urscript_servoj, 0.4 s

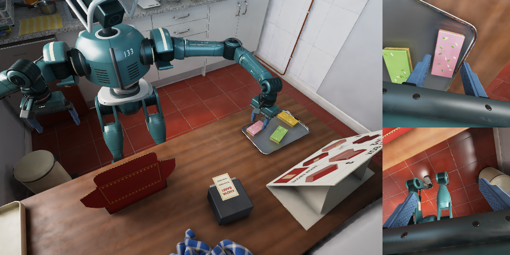R joints 94 56 -63 121 -71 115 -110, 348 -228 1081, 0 0 -100, 0 -100 0, 110. L joints 79 79 -79 78 -92 90 -72, 424 559 911, 0 0 -100, -94 -34 0, 54. Torso joints 358. Base. Camera 969 46 1637, -63 21 -75, 31 95 1
servoj([1.6475, 0.9711, -1.0932, 2.1067, -1.2339, 2.0044, -1.9203]) # right
rq_move(0) # right
servoj([1.3793, 1.3869, -1.3814, 1.3581, -1.6011, 1.5661, -1.2561]) # left
rq_move(131) # left
set_torso([0.358])
set_base([0.000, 0.000, 0.0000])

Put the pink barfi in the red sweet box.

servoj([1.3264, 1.3822, -1.4010, 1.3480, -1.5954, 1.4938, -1.2615]) # left
set_base([0.000, 0.000, 0.0001])
